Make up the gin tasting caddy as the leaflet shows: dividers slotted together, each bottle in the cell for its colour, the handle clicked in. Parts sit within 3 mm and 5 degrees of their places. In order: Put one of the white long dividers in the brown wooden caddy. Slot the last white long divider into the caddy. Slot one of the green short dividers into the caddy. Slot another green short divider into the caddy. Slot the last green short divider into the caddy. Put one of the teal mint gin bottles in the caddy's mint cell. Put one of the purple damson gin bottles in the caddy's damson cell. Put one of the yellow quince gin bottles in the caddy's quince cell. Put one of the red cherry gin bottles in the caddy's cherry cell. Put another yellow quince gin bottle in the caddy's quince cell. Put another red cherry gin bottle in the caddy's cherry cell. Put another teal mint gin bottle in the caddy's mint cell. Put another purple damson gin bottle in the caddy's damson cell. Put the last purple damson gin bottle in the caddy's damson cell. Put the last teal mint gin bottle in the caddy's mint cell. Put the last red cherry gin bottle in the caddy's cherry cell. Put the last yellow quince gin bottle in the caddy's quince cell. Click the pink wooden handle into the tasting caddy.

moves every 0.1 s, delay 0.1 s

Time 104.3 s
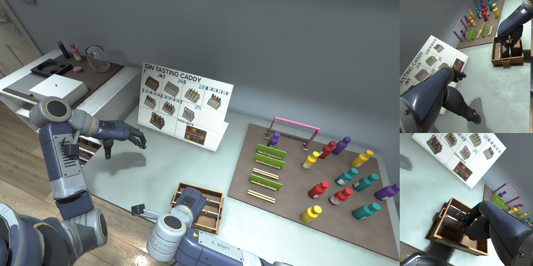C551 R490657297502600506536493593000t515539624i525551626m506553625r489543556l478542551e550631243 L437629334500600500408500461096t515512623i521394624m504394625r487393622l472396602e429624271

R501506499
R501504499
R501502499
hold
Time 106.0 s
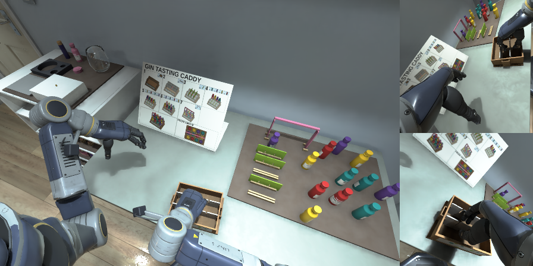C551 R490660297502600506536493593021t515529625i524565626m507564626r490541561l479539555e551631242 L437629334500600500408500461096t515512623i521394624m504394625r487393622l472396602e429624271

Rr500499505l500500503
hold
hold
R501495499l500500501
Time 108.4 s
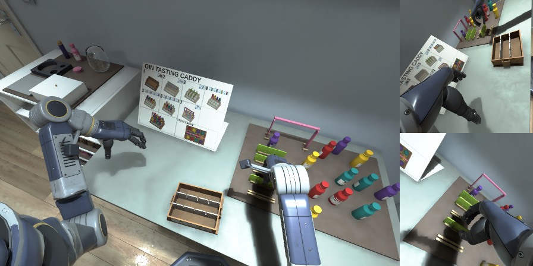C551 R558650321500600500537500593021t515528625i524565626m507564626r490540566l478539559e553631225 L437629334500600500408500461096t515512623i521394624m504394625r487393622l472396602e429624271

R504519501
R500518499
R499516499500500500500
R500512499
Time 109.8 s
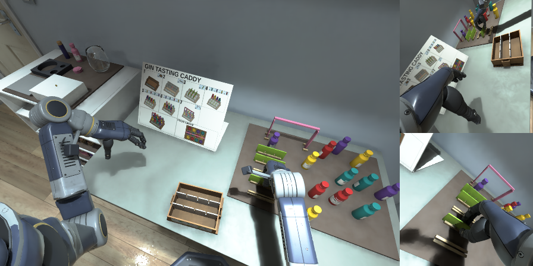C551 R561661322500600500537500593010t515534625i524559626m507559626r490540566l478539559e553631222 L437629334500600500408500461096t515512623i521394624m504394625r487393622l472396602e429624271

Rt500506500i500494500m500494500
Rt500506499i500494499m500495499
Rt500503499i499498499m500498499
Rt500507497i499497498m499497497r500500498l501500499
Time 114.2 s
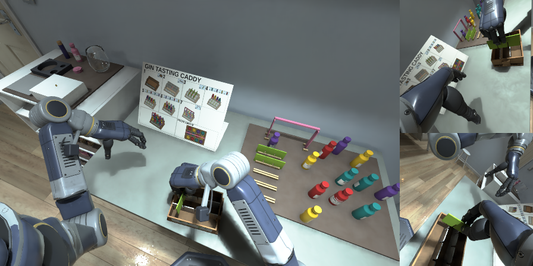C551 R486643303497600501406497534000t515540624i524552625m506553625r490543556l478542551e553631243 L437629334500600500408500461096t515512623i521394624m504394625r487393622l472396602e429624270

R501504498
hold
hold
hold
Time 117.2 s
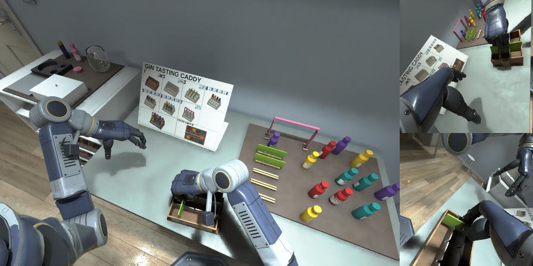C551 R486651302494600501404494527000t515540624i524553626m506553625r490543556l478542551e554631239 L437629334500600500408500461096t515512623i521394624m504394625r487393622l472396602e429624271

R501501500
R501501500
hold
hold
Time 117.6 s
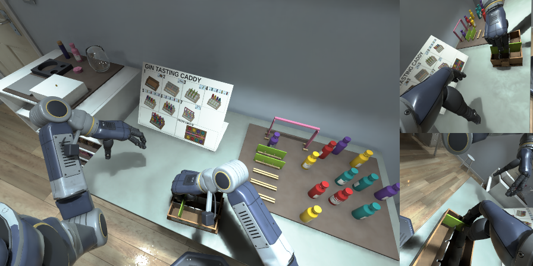C551 R486652302494600501404493527000t515540624i523552625m506553625r490543556l478542551e554631238 L437629334500600500408500461096t515512623i521394624m504394625r487393622l472396602e429624271

hold
R501499500
R501498500499501501500
R501498500
R502497500498500501500
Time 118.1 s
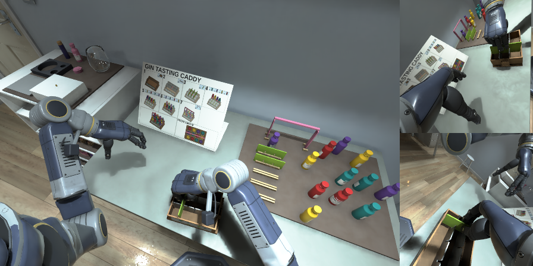C551 R486651302493600500404493528000t515539624i523552625m506553625r490543556l478542551e554631238 L437629334500600500408500461096t515512623i521394624m504394625r487393622l472396602e429624271

R502496500496500502500
R501496500496500502500
R500497499496500501500
R500498499
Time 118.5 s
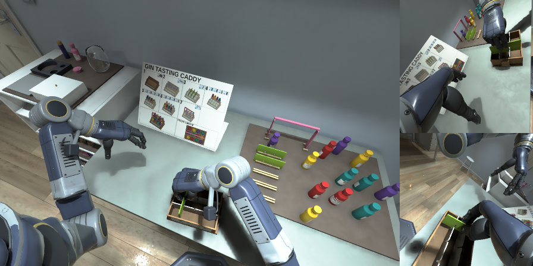C551 R487650303491599496404492528000t515539624i523552625m506553625r490543556l478542551e554631240 L437629334500600500408500461096t515512623i521394624m504394625r487393622l472396602e429624271

R501498500498500501500
R501499499
hold
hold
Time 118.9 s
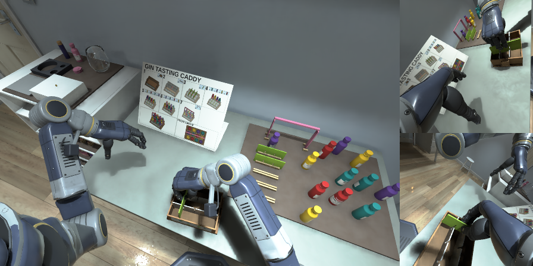C551 R487650303490599493404492528000t515539624i523552625m506553625r490543556l478542551e553631241 L437629334500600500408500461096t515512623i521394624m504394625r487393622l472396602e429624271

hold
R500499500500501499500
hold
R501499500501501498500
R501499501501501498500
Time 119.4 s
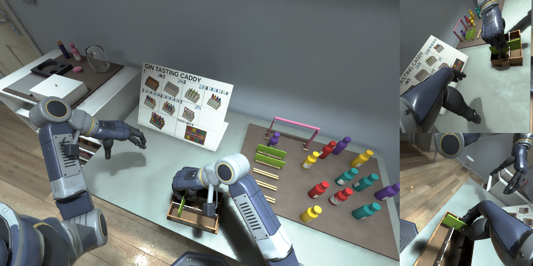C551 R486650303491599493405494529000t515539624i523552625m506553625r490543556l478542551e553631242 L437629334500600500408500461096t515512623i521394624m504394625r487393622l472396602e429624271

R500499501501501499500
R500500500501501499500
hold
Rt500511496i499495498
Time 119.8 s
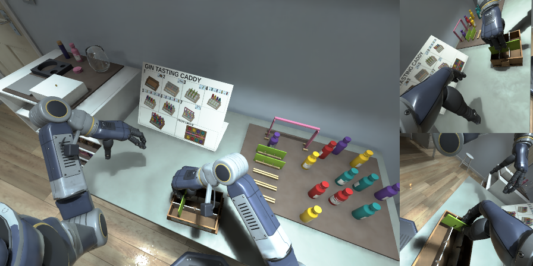C551 R486650304493600495405495530000t515539624i523552625m506553625r490543556l478542551e553631242 L437629334500600500408500461096t515512623i521394624m504394625r487393622l472396602e429624271

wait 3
R501500499
R501501498501500500500
R501503498
R500503498502500500500
R500503499
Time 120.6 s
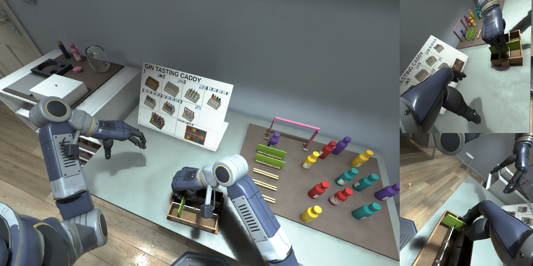C551 R487650303493600495405495530000t514540624i523552625m506553626r490543556l478542551e553631241 L437629334500600500408500461096t515512623i521394624m504394625r487393622l472396602e429624271

R501503499
R501504498501500500500
R501504498
R501504499501500500500
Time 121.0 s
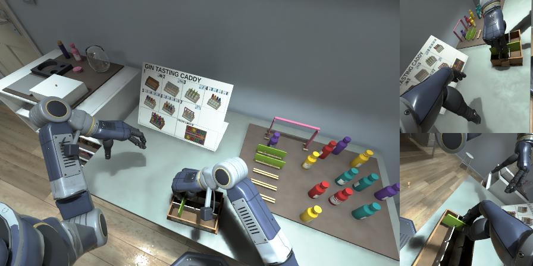C551 R487652303494600497405495530000t514540624i523552625m506553626r490543556l478542551e554631240 L437629334500600500408500461096t515512623i521394624m504394625r487393622l472396602e429624271

R501505499
R501505499
R501504499
R501503499
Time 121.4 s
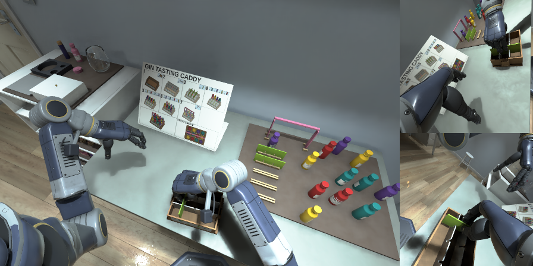C551 R487654303494600498405495530000t514540624i523552625m506553626r490543556l478542551e554631238 L437629334500600500408500461096t515512623i521394624m504394625r487393622l472396602e429624271

R501503499
hold
hold
hold
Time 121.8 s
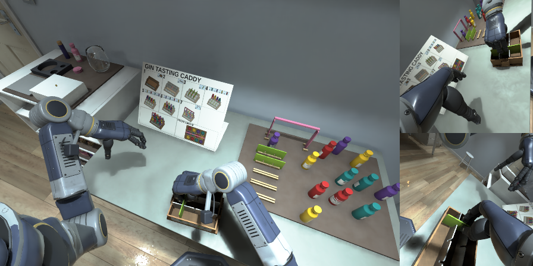C551 R487656303494600498405495530000t514540624i523552625m506553626r490543556l478542551e554631238 L437629334500600500408500461096t515512623i521394624m504394625r487393622l472396602e429624271

R500501499
R500502500m500494497
R500504499
R500505499
R501506499
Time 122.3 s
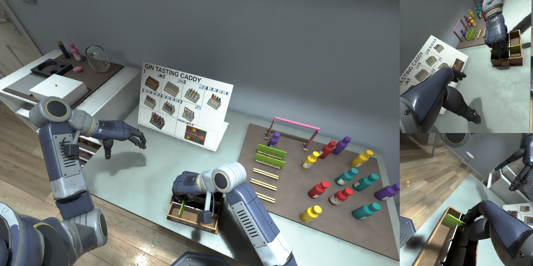C551 R486657303494600498405495530000t514540624i523552625m506553625r490543556l478542551e554631238 L437629334500600500408500461096t515512623i521394624m504394625r487393622l472396602e429624271

R501505499
R501505499
R500504499
R500503499
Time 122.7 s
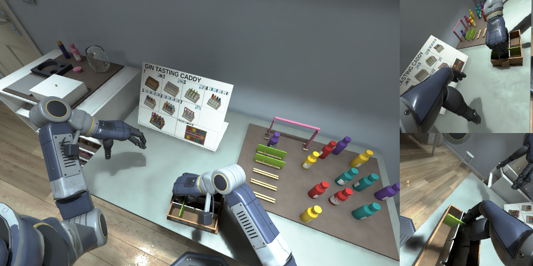C551 R486659303494600498405495530000t514540624i523552625m506553625r490543556l478542551e554631237 L437629334500600500408500461096t515512623i521394624m504394625r487393622l472396602e429624271

hold
hold
hold
R501500499t500505498i499497499m500497498
Rt500501500i500499500m500499500
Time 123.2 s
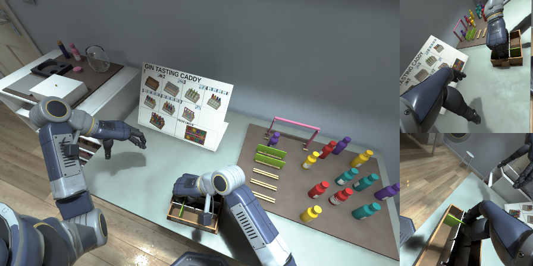C551 R486660303494600498405495530000t514540624i523552625m506553625r490543556l478542551e554631236 L437629334500600500408500461096t515512623i521394624m504394625r487393622l472396602e429624271

Rt500499500i500502500m500502500
Rt500497500i500503500m500503500
Rt500497500i500504500m500504500
Rt500493500i500507500m500507500r500499502l500499501
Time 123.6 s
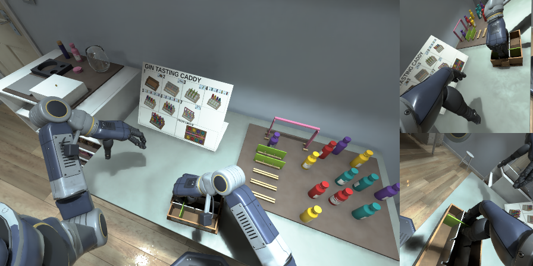C551 R486660303494600498405495530002t514538624i523554625m506555626r490543556l478542551e554631236 L437629334500600500408500461096t515512623i521394624m504394625r487393622l472396602e429624271

Rt500496500r501497503l501497503
Rr500498506l500499504
Rt501499500i500502500r500499504l501498504
Rr500500503l500499506
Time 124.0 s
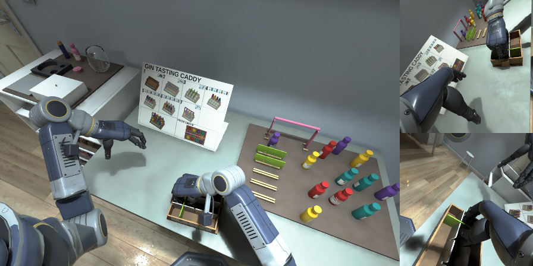C551 R486660303494600498405495530014t514532624i523561625m506561626r490540559l478540553e554631236 L437629334500600500408500461096t515512623i521394624m504394625r487393622l472396602e429624271

Rr500500502
Rr500500502
Rr500500502
Rr500500502
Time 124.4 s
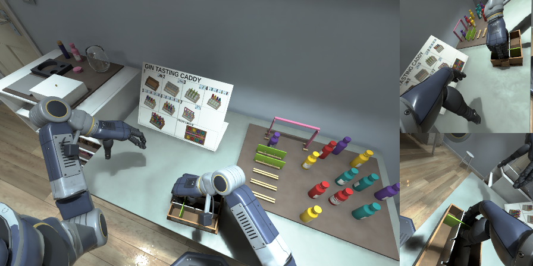C551 R486660303494600498405495530015t515532624i523561625m506562626r490540564l478539559e554631236 L437629334500600500408500461096t515512623i521394624m504394625r487393622l472396602e429624271

Rr500500502
R500497499r500500502
R500493499
R500487499
R501482499
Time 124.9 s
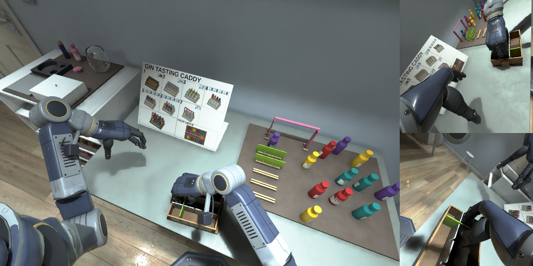C551 R486658303494600498405495530015t515532624i523561625m506562626r490540566l478539559e554631237 L437629334500600500408500461096t515512623i521394624m504394625r487393622l472396602e429624271

R502478500
R504473501500501500500
R511477504500506499500
R523488509500513499500
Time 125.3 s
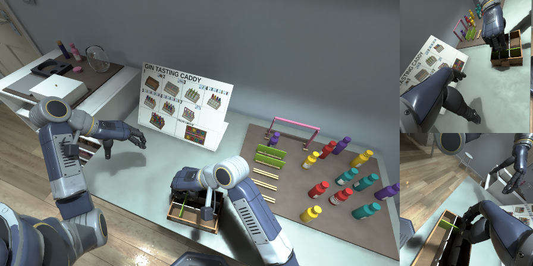C551 R487648304494600498405495532015t515532624i523561625m506562626r490540566l478539559e553631240 L437629334500600500408500461096t515512623i521394624m504394625r487393622l472396602e429624271

R531497514499517499500i500501500
R533501515499518500500
R533501516500518500500t500499500m500501500
R533500515500518499500
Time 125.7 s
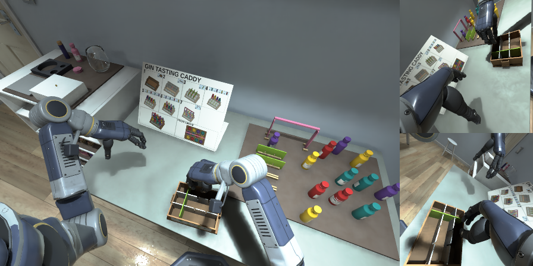C551 R500647310494600499416496555015t515532624i523562625m506562626r490540566l478539559e554631237 L437629334500600500408500461096t515512623i521394624m504394625r487393622l472396602e429624271

R533499515500518499500
R534500515500519499500
R534501515500519499500i500501500
R533500515500518499500
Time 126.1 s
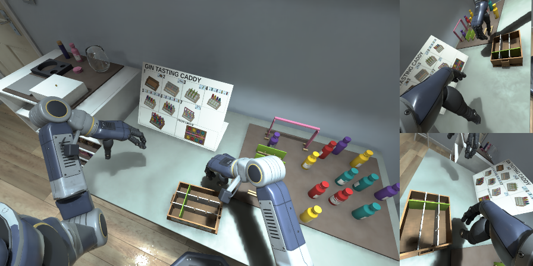C551 R515647317495600500435497576017t515531624i523562625m506563626r490540566l478539559e554632233 L437629334500600500408500461096t515512623i521394624m504394625r487393622l472396602e429624271

R532499516500518499500t500499500m500501500
R532499517500518499500
R532500516499518499500
R532500515499518499500
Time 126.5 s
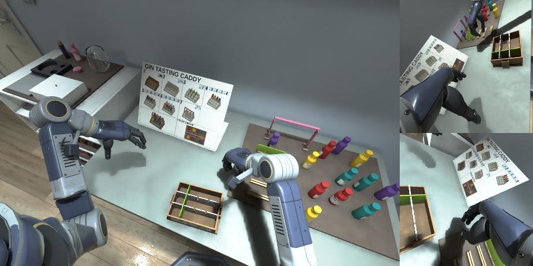C551 R529647325496600500458498591018t515530624i523563625m506563626r490540566l478539559e554632234 L437629334500600500408500461096t515512623i521394624m504394625r487393622l472396602e429624271

R533501515500518499500
R534500515500518499500
R534499515500519499500i500501500
R533500515500519499500
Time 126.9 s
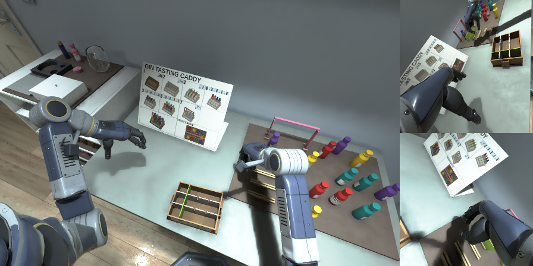C551 R543647332497600500485499599018t515530624i523563625m507564626r490540566l478539559e554631237 L437629334500600500408500461096t515512623i521394624m504394625r487393622l472396602e429624271

R532500516500518499500t500499500m500501500
R533500516500518499500
R533500516500518499500
R533501515500518499500
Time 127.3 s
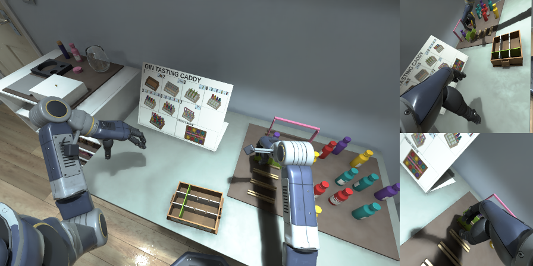C551 R558648339498600500513500599020t515529624i523564625m507564626r490540566l478539559e554631243 L437629334500600500408500461096t515512623i521394624m504394625r487393622l472396602e429624271

R531504513500517499500
R524508510500514499500
R515513506500509499500
R507518502500504499500
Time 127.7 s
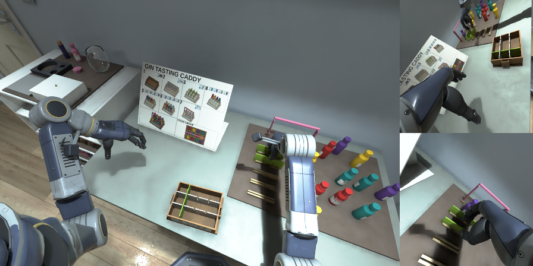C551 R569650345499600500535500594020t515529624i523564625m507564626r490540566l478539559e555630248 L437629334500600500408500461096t515512623i521394624m504394625r487393622l472396602e429624270

R503520499
R501518498
R500514499
R500511499
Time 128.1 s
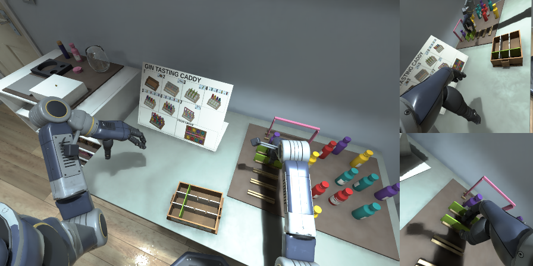C551 R571659345500600500537500593020t515529624i523564625m507564626r490540566l478539559e555630246 L437629334500600500408500461096t515512623i521394624m504394625r487393622l472396602e429624270

R500506499
hold
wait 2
R499499500t500505500i500495500m500494500
hold
